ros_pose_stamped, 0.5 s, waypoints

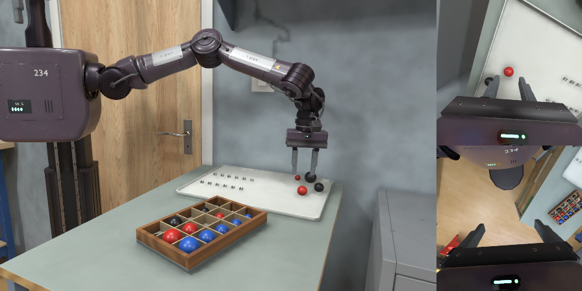R 307 17 470, 0 0 -100, 0 100 0, 110. L 228 782 81, 0 -1 -100, -23 -97 1, 42. Base. Camera 1054 442 336, -97 10 -21, 10 99 1
right_pose: {position: {x: 0.3069, y: 0.0168, z: 0.4700}, orientation: {x: 0.000, y: -1.000, z: 0.000, w: 0.001}}
right_gripper: {position: 0.1100}
left_pose: {position: {x: 0.2280, y: 0.7825, z: 0.0809}, orientation: {x: 0.993, y: -0.116, z: 0.001, w: 0.007}}
left_gripper: {position: 0.0416}
base: {forward: 0.0000, left: 0.0000, turn_left: 0.000}

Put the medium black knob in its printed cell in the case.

right_pose: {position: {x: 0.3069, y: 0.0168, z: 0.4699}, orientation: {x: 0.000, y: -1.000, z: 0.000, w: 0.001}}
left_pose: {position: {x: 0.2041, y: 0.8432, z: 0.0689}, orientation: {x: 0.999, y: -0.048, z: -0.002, w: 0.001}}
base: {forward: 0.0005, left: -0.0004, turn_left: 0.000}
